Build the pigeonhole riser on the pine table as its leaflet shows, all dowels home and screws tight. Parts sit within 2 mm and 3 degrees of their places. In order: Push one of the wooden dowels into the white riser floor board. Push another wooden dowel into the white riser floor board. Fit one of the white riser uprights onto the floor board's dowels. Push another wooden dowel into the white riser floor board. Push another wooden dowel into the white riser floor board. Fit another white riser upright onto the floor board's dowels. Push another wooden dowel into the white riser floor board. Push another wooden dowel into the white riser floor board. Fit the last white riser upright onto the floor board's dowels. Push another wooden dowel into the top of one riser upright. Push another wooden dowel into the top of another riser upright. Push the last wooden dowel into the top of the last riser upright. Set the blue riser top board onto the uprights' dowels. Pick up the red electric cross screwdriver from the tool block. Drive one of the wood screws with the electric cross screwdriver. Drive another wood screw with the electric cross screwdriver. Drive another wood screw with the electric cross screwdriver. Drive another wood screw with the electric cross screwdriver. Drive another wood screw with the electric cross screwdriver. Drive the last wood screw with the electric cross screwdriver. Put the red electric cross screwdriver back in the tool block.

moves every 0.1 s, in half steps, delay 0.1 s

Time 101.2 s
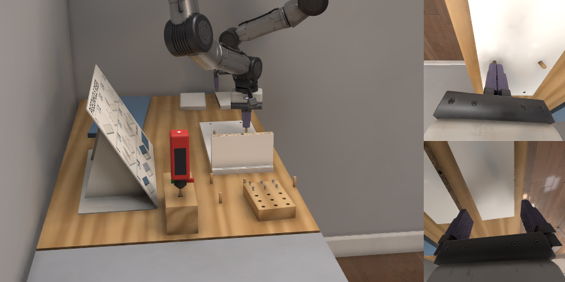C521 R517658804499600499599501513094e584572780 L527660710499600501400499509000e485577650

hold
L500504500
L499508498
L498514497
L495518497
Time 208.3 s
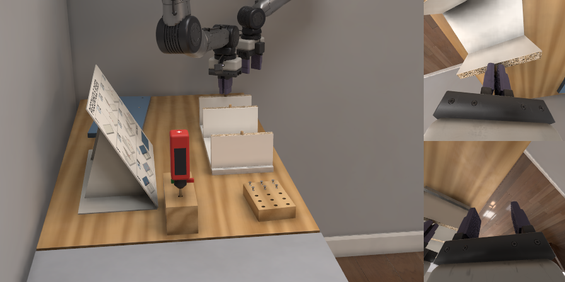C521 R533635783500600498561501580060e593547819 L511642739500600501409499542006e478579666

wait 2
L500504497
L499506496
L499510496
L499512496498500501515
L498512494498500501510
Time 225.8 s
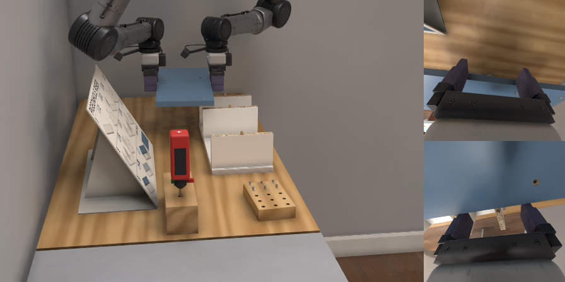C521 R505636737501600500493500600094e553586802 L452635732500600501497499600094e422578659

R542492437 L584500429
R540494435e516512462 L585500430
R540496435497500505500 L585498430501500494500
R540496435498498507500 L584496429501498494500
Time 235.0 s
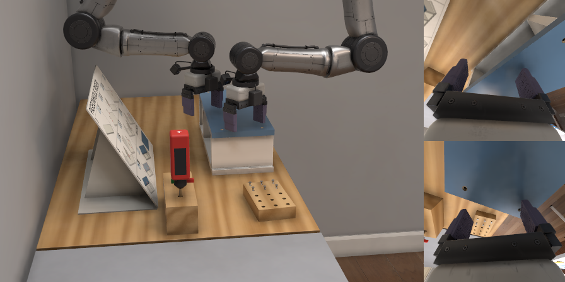C521 R521637644500600498576501565094e601592660 L492637677501600500579499562094e413578684

B454486411
B453483410
B454480410
B455476409
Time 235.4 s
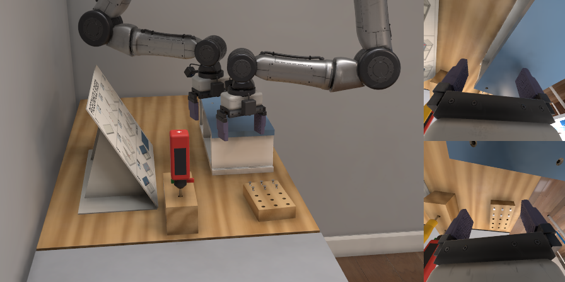C521 R518637625500600498590501543094e599592620 L498637665501600500592499540094e424578692

B456472409
B457470408
B460468408
B463465409
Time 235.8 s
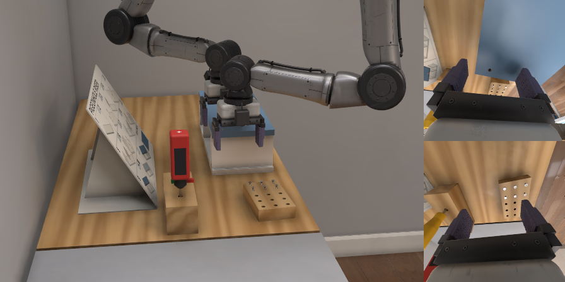C521 R515637606500600498598501518094e592592580 L507637649501600500599499514094e442578696

B466463410
B469462410
B473462411
B476462412
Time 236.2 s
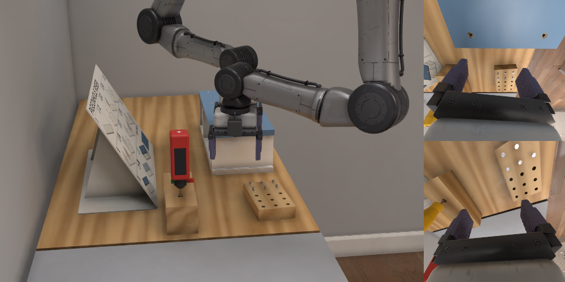C521 R513637589499600498600501491094e580592544 L516637633501600499599499488094e466578695

B480462413
B483462414
B486463416
B490465418
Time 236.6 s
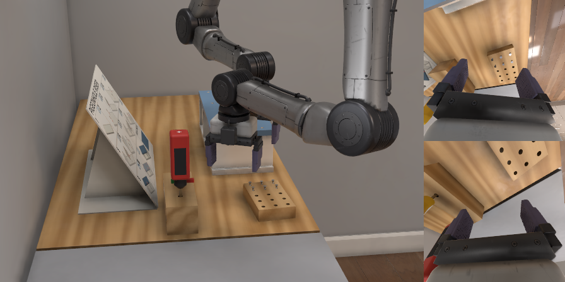C521 R512637576499600499594501466094e565592515 L526637618501600499593499463094e493578690

B493467420
B494470422
B496472425
B499475427
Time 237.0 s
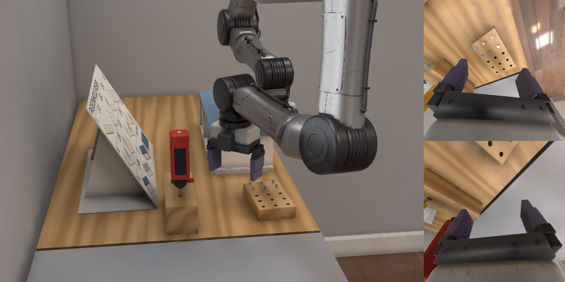C521 R512637567499600499584501445094e549592495 L536637604501600499582499442094e520578682

B500477429
B501480432
B502482435
B502484438
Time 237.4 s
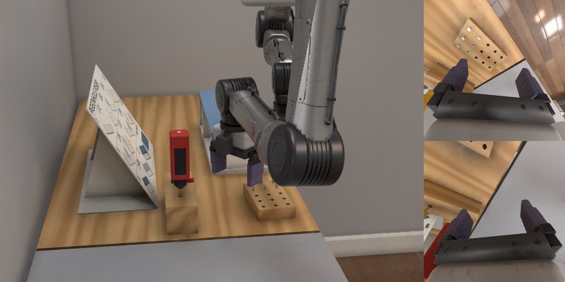C521 R512637561498600499570501429094e534592484 L543637593500600499568499427094e545578673

B502486440
B503489444
B503491447
B503492451
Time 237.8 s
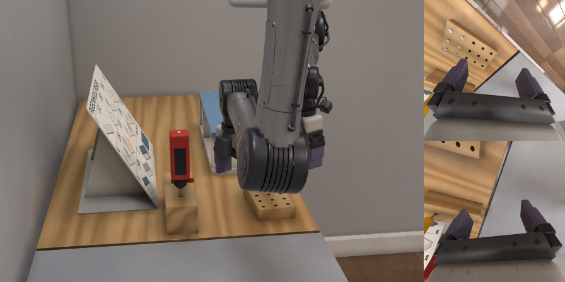C521 R513637559498600500557501418094e521592479 L549637585500600499554499416094e564578663

B503493454
B502495458
B501496462
B501497466
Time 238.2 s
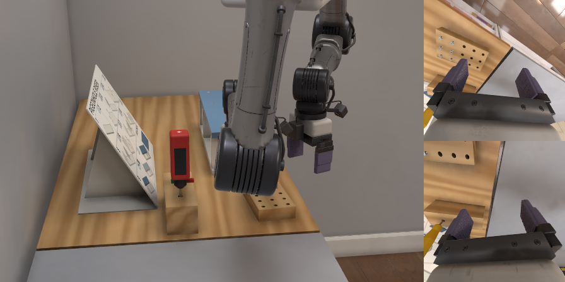C521 R515637559498600500545501411094e512592478 L554637580500600499542499409094e579578655

B502498469
B502498473
B501498477
B500499482
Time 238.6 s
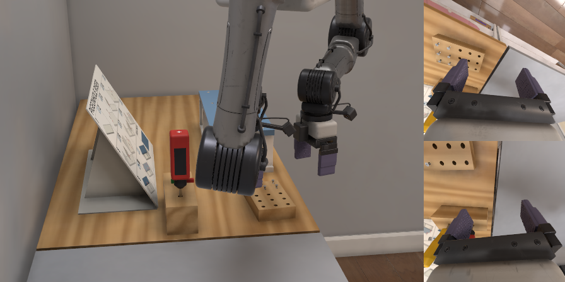C521 R516637560498600500537501407094e505592480 L557637577500600499534499406094e589578650

B500500486
B500500490
B500500494
hold
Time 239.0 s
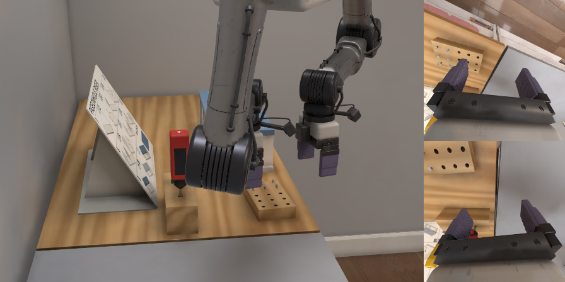C521 R516637561498600500533501406094e502592481 L557637576500600499530499404094e593578647

hold
hold
hold
R500498500 L500498500
R500488500e500488500 L500488500e500488500
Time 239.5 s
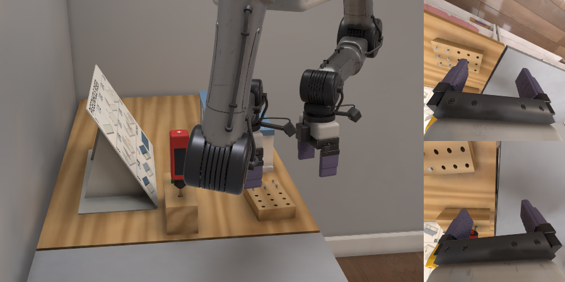C521 R516637561498600500532501405094e502592481 L558637576500600499529499404094e593578647

R500472500e500472500 L500472500e500472500
R500458500e500460500 L500458500e500458500
R500448500e498456501 L500448500e501456502
R500448500e498456501 L500448500e500456500
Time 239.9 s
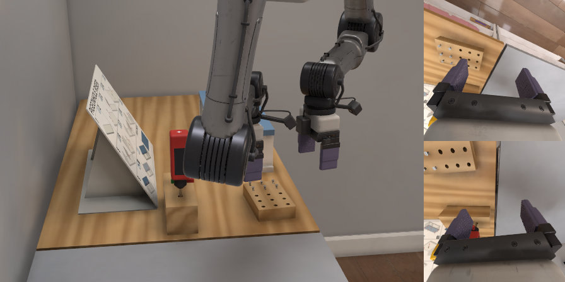C521 R516633561498600500532501405094e502588481 L558633576500600499529499404094e593573647

R500454500e500456500 L500454500e500456500
R500456500e500456500 L500458500e500456500
R500456500e500456500 L500456500e500456500
R500460500e500456500 L500458500e500456500
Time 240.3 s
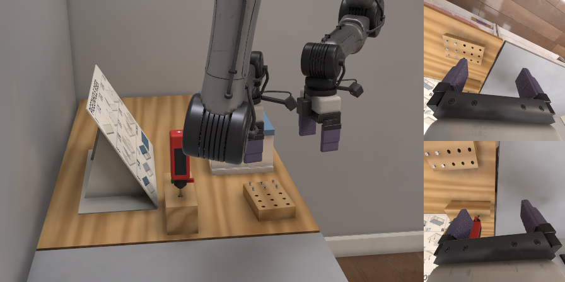C521 R516622561498600500532501405094e501578481 L558621576500600499529499404094e594564647

R500470500e502456499 L500470500e499458498
hold
L500498500
hold
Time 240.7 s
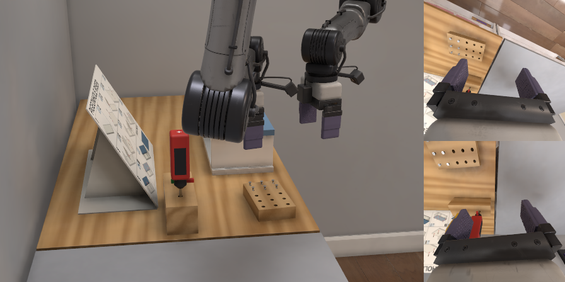C521 R516615561498600500532501405094e502570481 L557615576500600499529499404094e593556647

hold
hold
R497500487 L484498500500492500478
R492502471 L467498500500484500500
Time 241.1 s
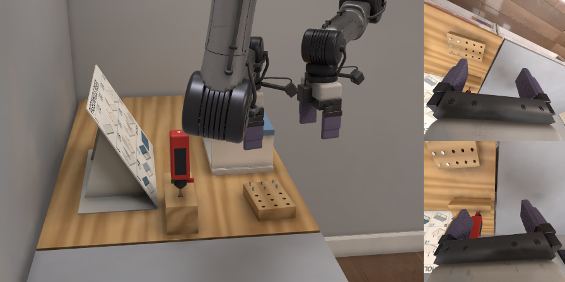C521 R516616561498600500532501405094e502571481 L558615576500600499529499404094e593556647

R485504443 L435496498500468500500
R482506420 L412494498500456500500
R477508401e484468403 L394494498500448500500
R474510393e485458394 L389496498500444500500
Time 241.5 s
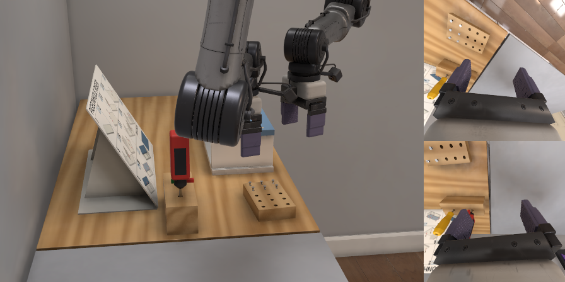C521 R514616550498600500532501405094e499568470 L545614576500600499549499413079e582558647

R473508389e480448394 L388496500500442500500
R469506390e475442397 L385496499500440500500
R470508391e476436405 L386494498500442500500
R473510391e478430411 L388492497500442500500
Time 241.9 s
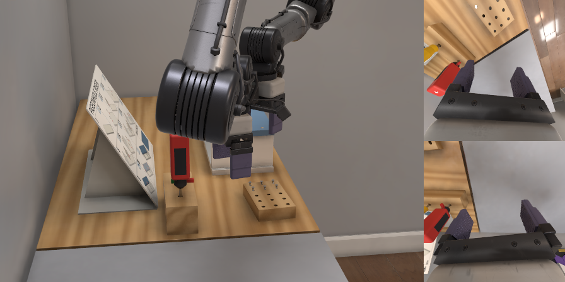C521 R507618527498600500532501405094e494558449 L521614576500600499580499440072e558557647

R473508389 L388492497500442500500
R472506390 L386494498500442500500
R474506396 L390496500498444501500
R475506407 L399494501498450501500
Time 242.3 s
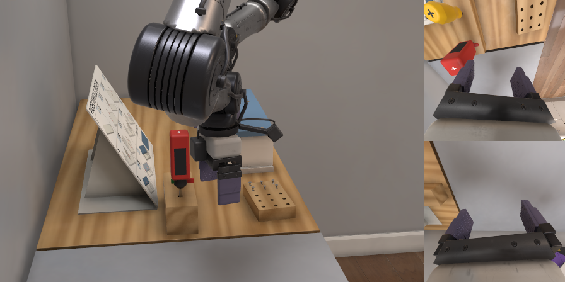C521 R502620507498600500532501405094e489542431 L500612575501600500596499473072e536551645

R484504431e490446462 L426496503500462500500e448476485
R491502456 L453496502500476500500
R499502480 L481500502500488500500
R498502494
